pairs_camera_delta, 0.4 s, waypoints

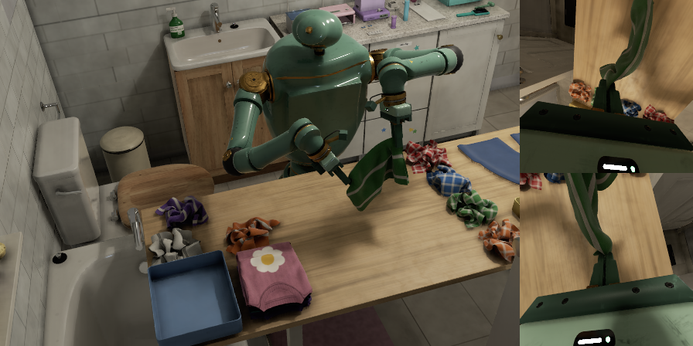R 259 20 1625, 64 63 45, 23 40 -89, 2. L 410 -89 1592, 16 93 32, -22 -28 94, 3. Base. Camera 1243, -7 -78 -62

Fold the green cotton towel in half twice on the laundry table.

R: position x=+26 y=-6 z=+21 rotation rx=+8.2 ry=+5.6 rz=-11.9 grip=+1 | L: position x=-18 y=-37 z=-16 rotation rx=+0.7 ry=+0.8 rz=-2.7 grip=+1 | base forward=+0 left=+0 turn_left=+0.0
